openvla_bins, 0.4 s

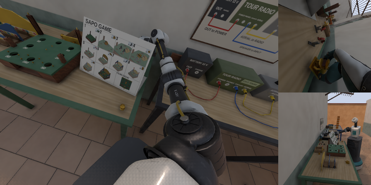R 11 -372 780, -20 -3 98, -93 -30 -20, 39, tips 16 18 124, 24 72 125, 6 71 125, -9 41 57, -21 40 52. Base. Head -46 46. Camera 484, 16 -56 -81

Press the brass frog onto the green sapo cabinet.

103 133 79 139 78 127 65 128 128 128 128 128 128 128 128 128 127 129 127 128 128 128 128 128 128 128 128
